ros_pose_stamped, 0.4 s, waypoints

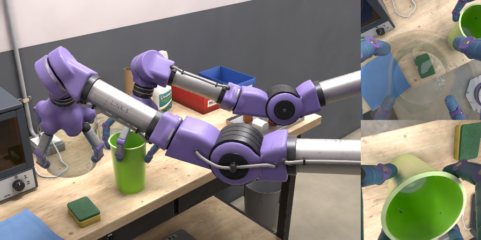R 808 -17 1031, 21 23 -95, 98 2 22, 106, tips 0 -65 178, 61 0 178, 0 61 178, -63 -1 179. L 864 191 1170, 30 -41 -86, -26 -90 34, 147, tips 0 80 178, 74 -5 178, 2 -86 179, -83 -1 179. Camera 260 1030 1709, 30 -84 -44, -94 -33 -1
right_pose: {position: {x: 0.8079, y: -0.0169, z: 1.0314}, orientation: {x: -0.681, y: -0.715, z: -0.155, w: 0.004}}
right_gripper: {position: 0.1061}
right_thumb: {thumb_x: 0.0000, thumb_y: -0.0647, thumb_z: 0.1785}
right_index: {index_x: 0.0609, index_y: 0.0000, index_z: 0.1782}
right_middle: {middle_x: -0.0001, middle_y: 0.0610, middle_z: 0.1781}
right_ring: {ring_x: -0.0626, ring_y: -0.0006, ring_z: 0.1785}
left_pose: {position: {x: 0.8637, y: 0.1913, z: 1.1697}, orientation: {x: 0.959, y: -0.098, z: 0.176, w: 0.197}}
left_gripper: {position: 0.1466}
left_thumb: {thumb_x: 0.0000, thumb_y: 0.0804, thumb_z: 0.1780}
left_index: {index_x: 0.0740, index_y: -0.0047, index_z: 0.1784}
left_middle: {middle_x: 0.0018, middle_y: -0.0858, middle_z: 0.1787}
left_ring: {ring_x: -0.0831, ring_y: -0.0013, ring_z: 0.1790}

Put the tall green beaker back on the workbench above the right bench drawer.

right_pose: {position: {x: 0.8055, y: -0.0468, z: 1.0608}, orientation: {x: -0.697, y: -0.700, z: -0.157, w: 0.000}}
right_gripper: {position: 0.0915}
right_thumb: {thumb_x: 0.0000, thumb_y: -0.0419, thumb_z: 0.1733}
right_index: {index_x: 0.0300, index_y: -0.0010, index_z: 0.1692}
right_middle: {middle_x: 0.0000, middle_y: 0.0293, middle_z: 0.1690}
right_ring: {ring_x: -0.0304, ring_y: 0.0000, ring_z: 0.1699}
left_pose: {position: {x: 0.8635, y: 0.1912, z: 1.1701}, orientation: {x: 0.959, y: -0.098, z: 0.176, w: 0.197}}
left_gripper: {position: 0.1321}
left_thumb: {thumb_x: 0.0000, thumb_y: 0.0574, thumb_z: 0.1775}
left_index: {index_x: 0.0429, index_y: -0.0004, index_z: 0.1740}
left_middle: {middle_x: -0.0079, middle_y: -0.0425, middle_z: 0.1737}
left_ring: {ring_x: -0.0420, ring_y: -0.0090, ring_z: 0.1730}
